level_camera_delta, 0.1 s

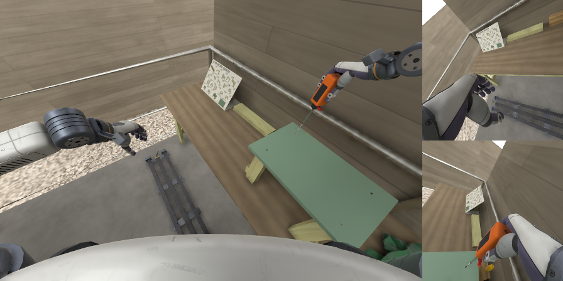R 411 296 461, -16 97 16, -8 -18 98, 37, tips 10 11 127, 20 63 127, -3 64 134, -10 41 57, -22 41 52. L -274 428 314, 0 100 0, -27 0 -96, 54, tips 15 -13 125, 21 -81 126, 4 -82 125, -13 -81 122, -27 -84 109. Base. Head 0 52. Camera 844, 0 79 62, 100 0 0

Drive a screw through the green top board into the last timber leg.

R500499499500500500485t502527499i500484496m504485495r499500500l500500500 L500500499500500500499t501500500i501501500r500500500l500500500 B500500500 E499500
